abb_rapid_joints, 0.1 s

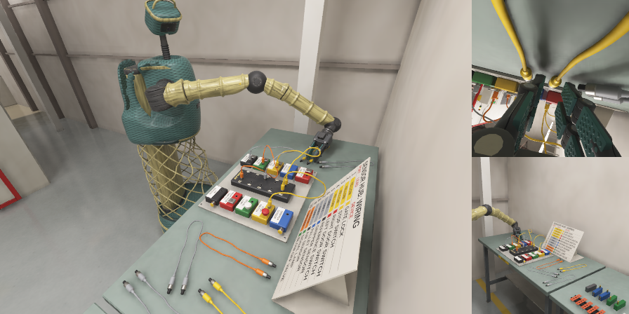R joints 99 -12 -16 44 -29 -99 -46, 884 -293 895, -51 -73 -45, 82 -57 0, 26. Torso joints 636. Base. Camera 675 -1313 1510, -16 84 -52, 99 16 -5
MoveAbsJ [99.5,-12.3,-15.6,44.5,-28.8,-99.0,-45.8], vmax, fine, tool0;
g_MoveTo 26.3;
Set_torso [635.6];
Set_base [0.0,0.0,0.0];

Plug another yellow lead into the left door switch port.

MoveAbsJ [99.0,-12.2,-15.6,44.2,-28.8,-98.8,-45.6], vmax, fine, tool0;
Set_base [-0.1,0.0,0.0];
